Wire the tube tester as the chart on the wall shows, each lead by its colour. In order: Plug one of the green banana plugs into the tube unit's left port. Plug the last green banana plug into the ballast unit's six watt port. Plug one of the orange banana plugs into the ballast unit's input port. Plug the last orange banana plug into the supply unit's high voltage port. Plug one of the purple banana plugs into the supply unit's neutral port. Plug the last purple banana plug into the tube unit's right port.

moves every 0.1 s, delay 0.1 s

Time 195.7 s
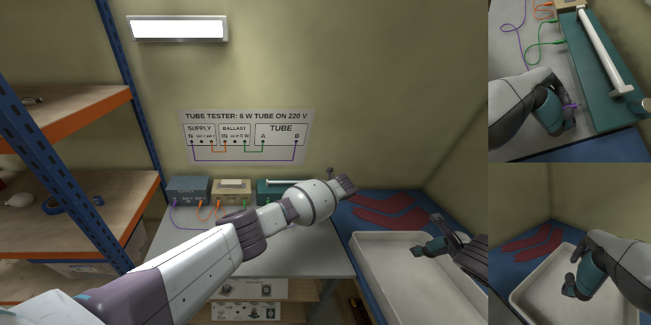C535 R640641333489591541596500526015t524534633i526583635m509554592e660582195 L584678407535585540591460505000t524458633i527431636m509445583e496610326 E517535

L501500504501496500500e507493501
L501500502500498500500
Li501504498
Lt501496498m500500499
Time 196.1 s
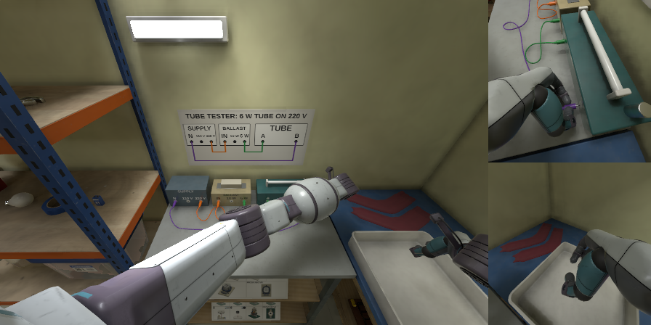C535 R640641333489591541596500526015t524534633i526583635m509554592e660582196 L584678409533584543591460509000t524457633i527431636m509445583e498608327 E517535

Lt501497499m500500498
Lt501496498
L500500501t502494497i501507496
L500500502t502491496i502509495m500500499
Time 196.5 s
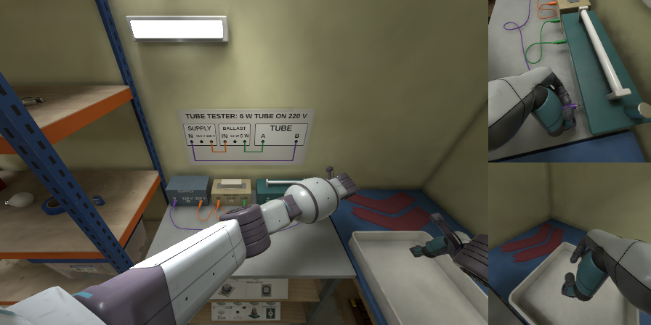C535 R640641333489591541596500526015t524534633i526583635m509554592e660582196 L584678409533584543591460510000t524457633i527431636m509445582e499608327 E517535

L500500503t502492496m500499498e500494504
L500500504t502490496i502510494e500492505
L499500504t502489495i502512493e500493504
Lt502487494i502513492m500500499
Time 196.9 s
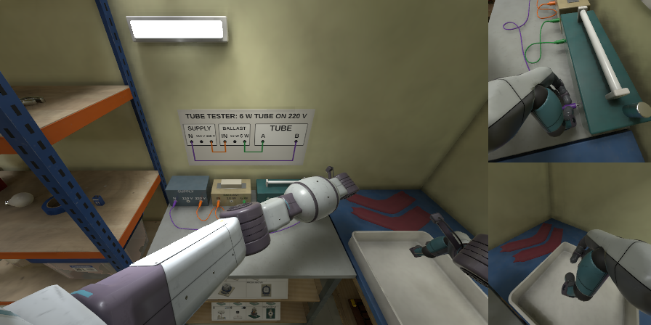C535 R640641333489591541596500526015t524534633i526583635m509554592e660582196 L584678410533584543591460510000t525457633i528431636m509444580e499606328 E517535

Lt502486493i502515491
Lt503484492i501517489
Lt503485493i501516490
hold
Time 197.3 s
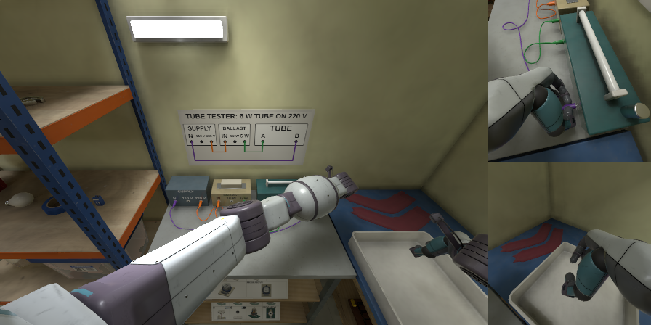C535 R640641333489591541596500526015t524534633i526583635m509554592e660582196 L584677410533584543591459510000t524457633i527431636m509444579e499605329 E517535

Lt504484492
L499501502
L499501504e502494503
L499501506e502491504
